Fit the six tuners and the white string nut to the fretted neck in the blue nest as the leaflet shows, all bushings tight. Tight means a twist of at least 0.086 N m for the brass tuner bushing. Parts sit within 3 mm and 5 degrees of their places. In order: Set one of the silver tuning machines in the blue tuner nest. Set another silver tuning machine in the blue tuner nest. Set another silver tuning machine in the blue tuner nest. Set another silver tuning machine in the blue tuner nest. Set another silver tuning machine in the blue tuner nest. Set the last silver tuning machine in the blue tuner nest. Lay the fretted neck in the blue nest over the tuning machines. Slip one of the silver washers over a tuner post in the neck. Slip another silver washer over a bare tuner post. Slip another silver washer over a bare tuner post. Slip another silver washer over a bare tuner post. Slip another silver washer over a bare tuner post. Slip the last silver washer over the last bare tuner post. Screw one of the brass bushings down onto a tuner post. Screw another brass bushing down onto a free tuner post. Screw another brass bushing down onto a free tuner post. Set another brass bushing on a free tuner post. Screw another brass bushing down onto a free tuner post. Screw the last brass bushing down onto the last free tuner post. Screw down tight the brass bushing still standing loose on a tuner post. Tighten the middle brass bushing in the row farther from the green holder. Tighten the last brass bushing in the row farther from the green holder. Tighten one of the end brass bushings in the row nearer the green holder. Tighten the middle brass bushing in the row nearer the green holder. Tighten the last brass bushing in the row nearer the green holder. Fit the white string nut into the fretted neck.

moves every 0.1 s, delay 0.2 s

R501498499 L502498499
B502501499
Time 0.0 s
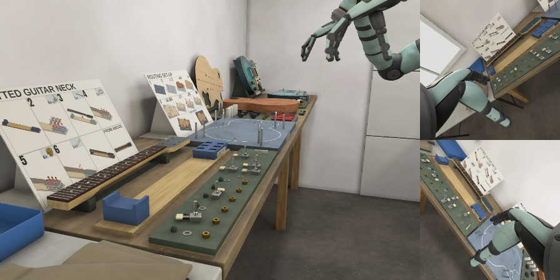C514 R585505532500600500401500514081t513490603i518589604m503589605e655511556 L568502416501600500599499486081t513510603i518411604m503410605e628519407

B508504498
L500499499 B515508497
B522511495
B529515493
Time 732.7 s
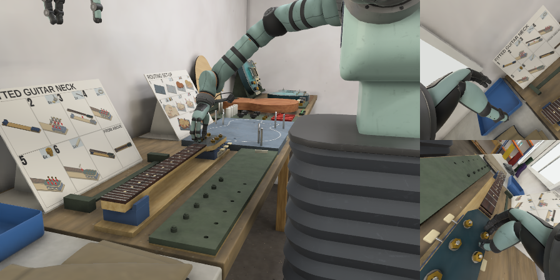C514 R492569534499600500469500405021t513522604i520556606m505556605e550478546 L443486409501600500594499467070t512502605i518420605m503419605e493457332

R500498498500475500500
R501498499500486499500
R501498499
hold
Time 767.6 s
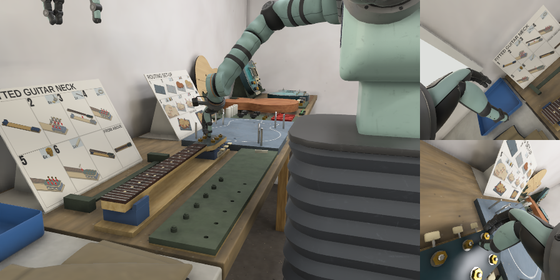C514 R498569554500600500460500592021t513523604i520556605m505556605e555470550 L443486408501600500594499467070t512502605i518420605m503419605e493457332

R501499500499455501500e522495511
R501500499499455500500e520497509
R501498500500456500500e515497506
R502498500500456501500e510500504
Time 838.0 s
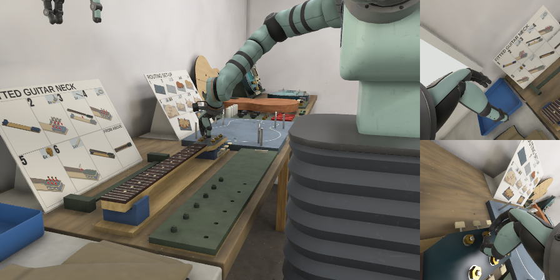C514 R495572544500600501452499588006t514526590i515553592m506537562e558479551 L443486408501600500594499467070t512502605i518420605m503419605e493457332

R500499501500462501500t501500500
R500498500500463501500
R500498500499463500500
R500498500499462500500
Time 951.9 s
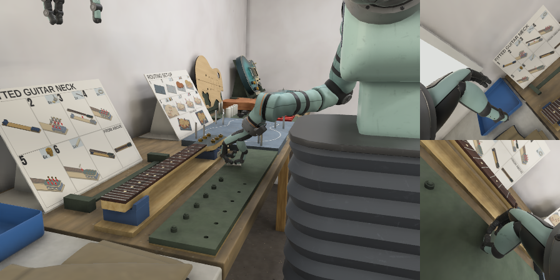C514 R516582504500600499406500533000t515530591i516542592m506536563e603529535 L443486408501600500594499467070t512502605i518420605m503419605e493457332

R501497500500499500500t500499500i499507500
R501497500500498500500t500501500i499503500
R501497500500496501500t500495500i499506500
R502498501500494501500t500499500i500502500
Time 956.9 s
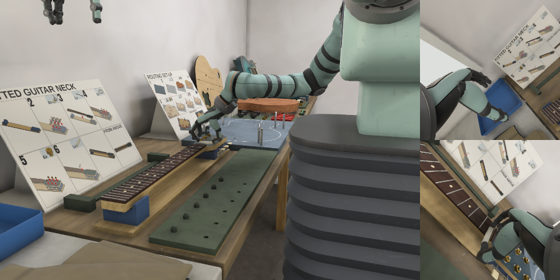C514 R494568512500600500405500530024t513514590i513564591m506537555e582523540 L443486408501600500594499467070t512502605i518420605m503419605e493457332

R496503501
R499502501500501500500
hold
hold
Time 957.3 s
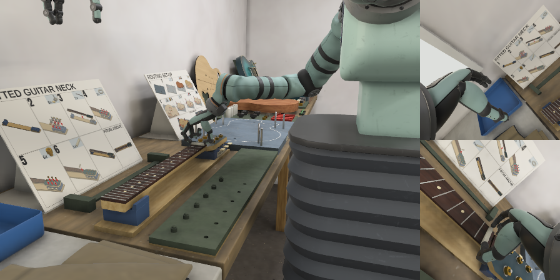C514 R490570513499600499405499531024t513514590i514564591m506537555e580523539 L443486408501600500594499467070t512502605i518420605m503419605e493457332

hold
hold
Ri500497500
Rt500501500i500499500
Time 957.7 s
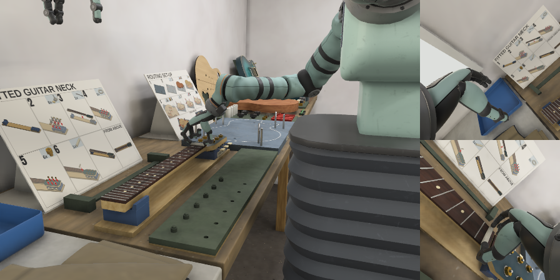C514 R489570513499600499405500532024t513514591i514564591m506537555e580523538 L443486408501600500594499467070t512502605i518420605m503419605e493457332

Rt500499500i500501500
Rt500498500
Ri500503500
Rt499496501i500505500m500500501
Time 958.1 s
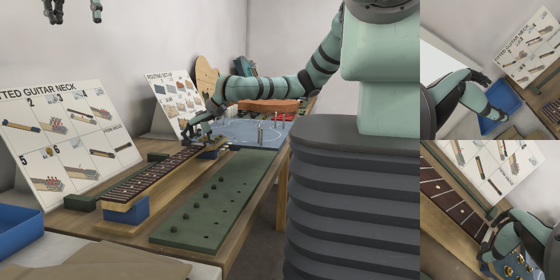C514 R490570513499600499405500532025t513514591i514564591m506537555e580523538 L443486408501600500594499467070t512502605i518420605m503419605e493457332

Rt499497500i499504500m500499504
Rm500499506
Rt500499500m500500505
Rm500500504
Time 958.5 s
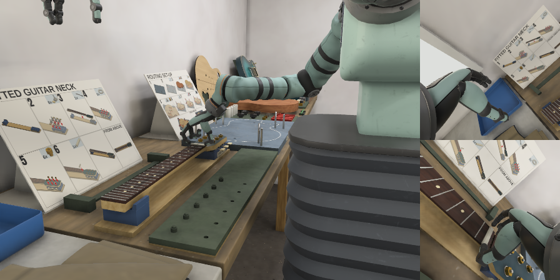C514 R489570513499600499405500532030t512510591i513569591m506537557e580523538 L443486408501600500594499467070t512502605i518420605m503419605e493457332

hold
hold
R501497500t500498502i500503504
R501495500t500496504i500505505
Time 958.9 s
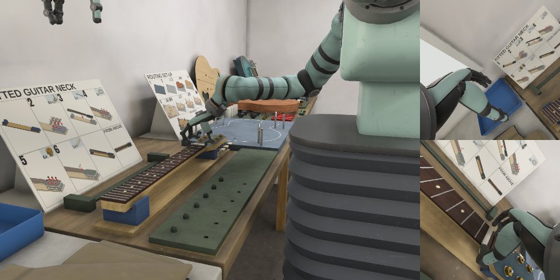C514 R489570513499600499405500532031t513510591i513569591m506536562e580523538 L443486408501600500594499467070t512502605i518420605m503419605e493457332

R501494500t501497502i500503503
R501493500t500494507i500506507e497495503
R501492500i500504506
R501493499t500494507i500507508
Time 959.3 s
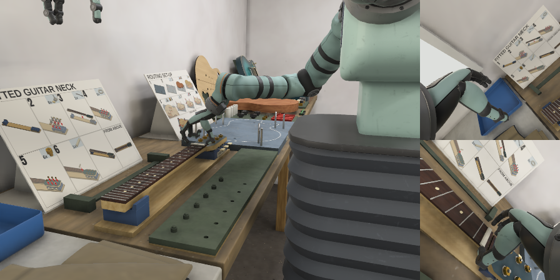C514 R489568514499600499405499532037t513505595i513574596m506536562e579522539 L443486408501600500594499467070t512502605i518420605m503419605e493457332

Rt500491506i500505506
R501497500t501492505
Ri500503501
Rt500498501i500502500
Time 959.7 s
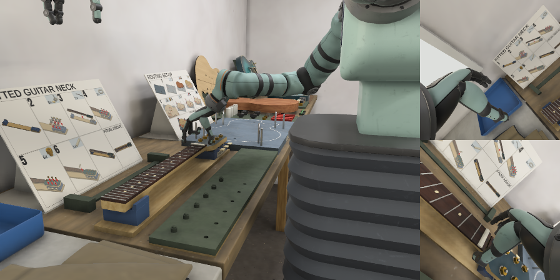C514 R490566513499600499405500532053t513494604i512583606m506536562e579521540 L443486408501600500594499467070t512502605i518420605m503419605e493457332

hold
hold
Ri500501500
Rt500498499i501502499
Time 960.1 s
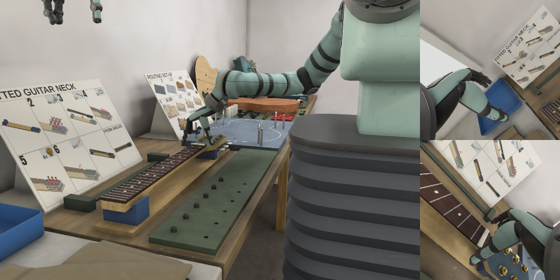C514 R490566513499600499405500532055t513493604i512585605m506536562e579521540 L443486408501600500594499467070t512502605i518420605m503419605e493457332

Rt500497499i501503499
Rt500496499i500503499
hold
Ri500501500
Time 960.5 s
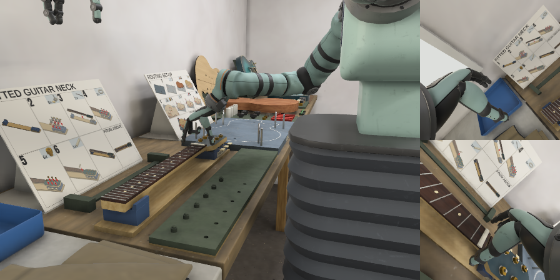C514 R490566513499600499405500532060t513490603i513589604m506536562e579521540 L443486408501600500594499467070t512502605i518420605m503419605e493457332

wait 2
R501499500502500500500t500501500i500499500
R500499499503500499500t500502501i500498501
R500499498506500498500t500506502i500494502
R500499498509500497500t500503501i500497501
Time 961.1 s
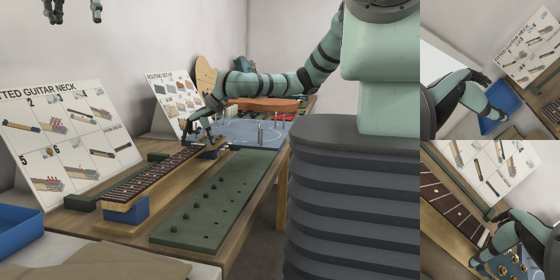C514 R489566513500600502405499532059t513490603i513588604m506536562e578522539 L443486408501600500594499467070t512502605i518420605m503419605e493457332

R500499498510500496500
R500499498512500496500t500502500i500498500
R500499498513500496500t500504501i500498501
R501499497513500495500t500502500i500501499
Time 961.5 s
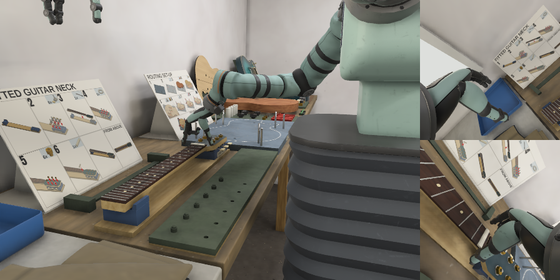C514 R489566513505598518405500532053t513494605i513582606m506536562e574523536 L443486408501600500594499467070t512502605i518420605m503419605e493457332

R500499498513500495500i500502499
R500499498513500495500t500505501i500498501m500500499
R500500497513500496500t500503500i500498500m500500501
R500500498513500496500t500502500i500497500m499500500
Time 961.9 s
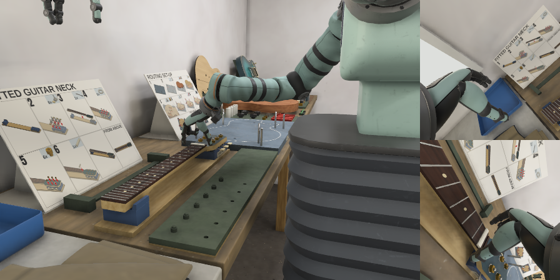C514 R489566513513592537405500532050t513497605i513582606m506536562e568525531 L443486408501600500594499467070t512502605i518420605m503419605e493457332

R501500498513500495500t500504500i500495500m500500498e488502489
R501501498513500495500t499501499i499499499m500500501
R500501498512500496500t499502499i499498499m500500501
R500500499512500496500t500502499i500498499
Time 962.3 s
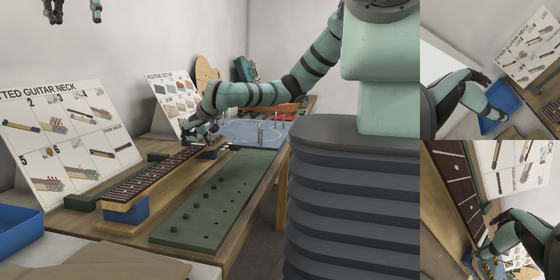C514 R489567513519582554405501532043t513501605i513577606m505536561e563527525 L443486408501600500594499467070t512502605i518420605m503419605e493457332

R501501499513500495500t500501500i500498500
R501501499513500495500t500506500i500493500m500500498
R501501499512500496500t500501500i500497500m500501500
R501501498512500496500t500505500i500494500m500500499
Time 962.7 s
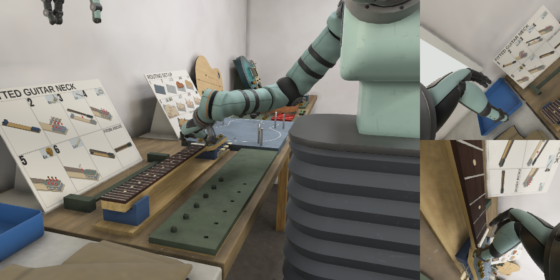C514 R489567513524568569405501532039t513503604i513574605m505536562e560529519 L443486408501600500594499467070t512502605i518420605m503419605e493457332

R500501499511500496500t500501500i500501500m500500501
R500501499510500497500i500501500
R501500500507500498500
R502499500504500499500
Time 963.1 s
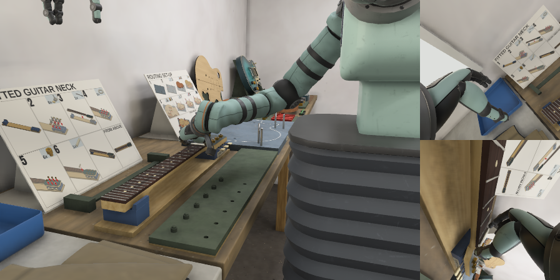C514 R489568513528554580405501533035t513507604i513571605m505537562e557530514 L443486408501600500594499467070t512502605i518420605m503419605e493457332

hold
R501499500
hold
hold
hold
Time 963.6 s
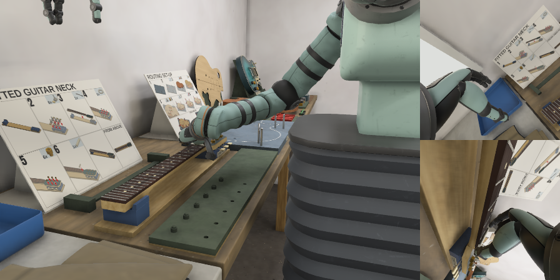C514 R489568513529550581405501533035t513506604i513572605m505537562e556530513 L443486408501600500594499467070t512502605i518420605m503419605e493457332

hold
R502499501
Re498497504
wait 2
R501498501
hold
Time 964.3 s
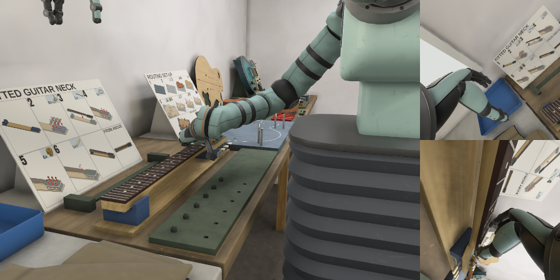C514 R489568513529550581405501533035t513506604i513572605m505537562e556529514 L443486408501600500594499467070t512502605i518420605m503419605e493457332

Rt500501500i500498500
R502500500t500505500i500494500m500500499
Rt500502500i500497500m500500501
Rt500503500i500497500m501500500
Rt500501500i500501500m500500501
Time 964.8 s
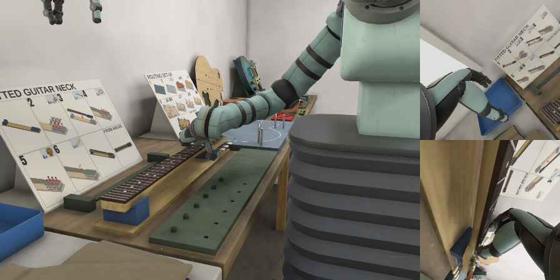C514 R489568513529550581405501533031t513509605i513568605m505537562e556529514 L443486408501600500594499467070t512502605i518420605m503419605e493457332

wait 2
R501499500500499499500t500505500i500495500
hold
Ri500495500
Rt500504500i500495500
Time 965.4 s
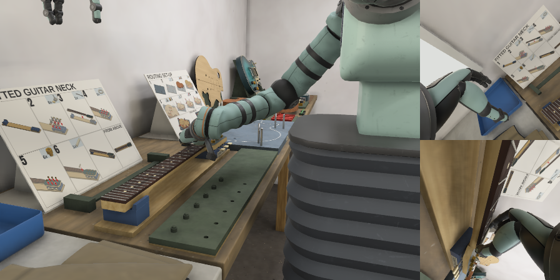C514 R489568513528550582405502532026t513513605i513566605m505537563e556529514 L443486408501600500594499467070t512502605i518420605m503419605e493457332

R502499500499500500500t500504500i500495500
Rt500504500i500495500
Rt500505500i500495500
Rt500505500i500495500
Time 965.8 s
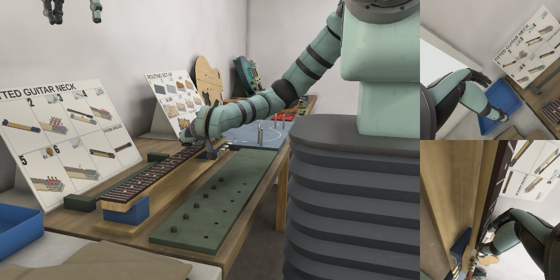C514 R489568513528551582405502532020t512516605i513561605m505536563e556529514 L443486408501600500594499467070t512502605i518420605m503419605e493457332

Ri500499500
Rt500505500i500501500
Rt500505500
Rt500505500
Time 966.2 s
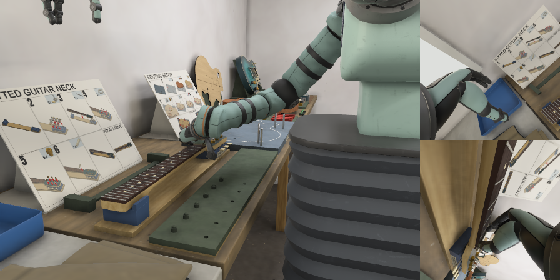C514 R489568513528551582405502532014t512521605i513559605m505536563e556529514 L443486408501600500594499467070t512502605i518420605m503419605e493457332

Rt501505500
Rt501505500
Rt501505500
Rt501505500
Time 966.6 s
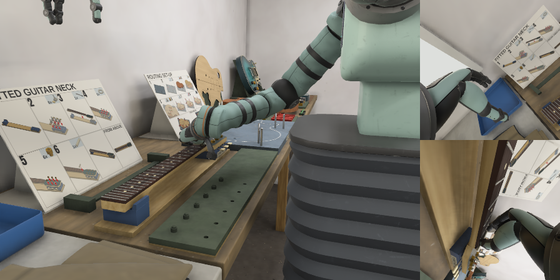C514 R489568513528551582405502532010t512526605i513561605m505536563e556529514 L443486408501600500594499467070t512502605i518420605m503419605e493457332

Rt501505500
Rt501505500
Rt501505500
Rt501505500
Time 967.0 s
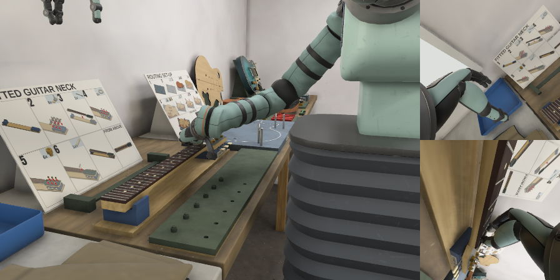C514 R489568513528551582405502532003t512532605i513561606m505536563e556529514 L443486408501600500594499467070t512502605i518420605m503419605e493457332

Rt501502499i500496499
Rt501505498i501491499m500500498
Rt501505498m500500497
Ri501493499
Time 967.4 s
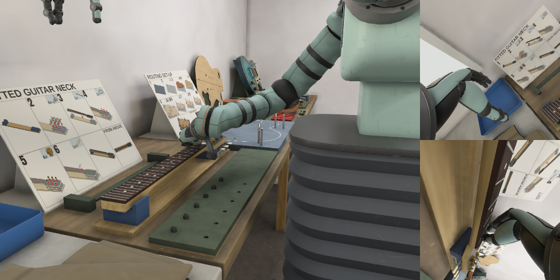C514 R489568513528551582405502532000t512536604i513558605m505536562e556529514 L443486408501600500594499467070t512502605i518420605m503419605e493457332

Rt501503499m500500497
Rt500502499i500497499m500500497
hold
Rm500500497
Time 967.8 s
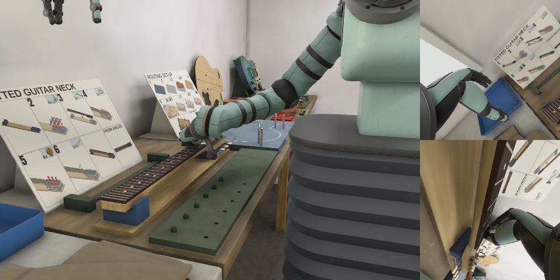C514 R489568513528551582405502532000t513540602i514552604m506536558e556529514 L443486408501600500594499467070t512502605i518420605m503419605e493457332

hold
hold
Rt500497502i499500502m499500507
hold
Ri500499501
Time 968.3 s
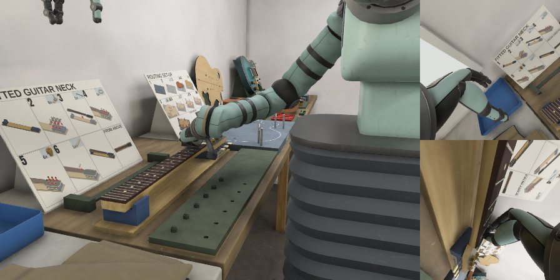C514 R490568513528551582405502532000t513539603i514550604m506536555e556529514 L443486408501600500594499467070t512502605i518420605m503419605e493457332

Ri501495500
Ri501494500
hold
Rt500501500i500494499
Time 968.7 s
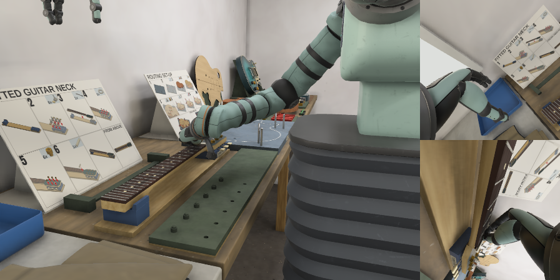C514 R489567513528550582405502532000t513536604i513549606m505536562e556529514 L443486408501600500594499467070t512502605i518420605m503419605e493457332

Rt501505499
Rt501509497i501493497m500500498
Rt501510497m500500497
Ri501495498
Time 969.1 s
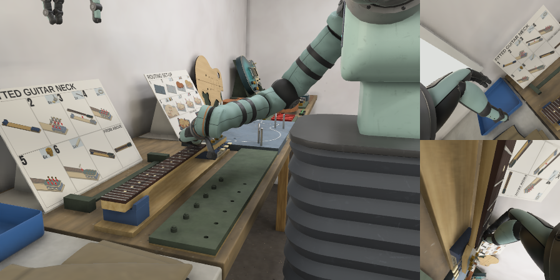C514 R489567512528551582405502532000t512535605i514543605m505536562e556529514 L443486408501600500594499467070t512502605i518420605m503419605e493457332

Rm500500497
Rm500500497
Rt505504499
Rm500500498
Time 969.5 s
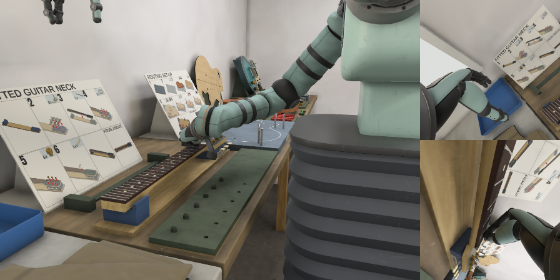C514 R489567512528551582405502532000t508541603i515539604m505537559e556529514 L443486408501600500594499467070t512502605i518420605m503419605e493457332

R501502502m500500498
Rm500500498
hold
Rm501500499
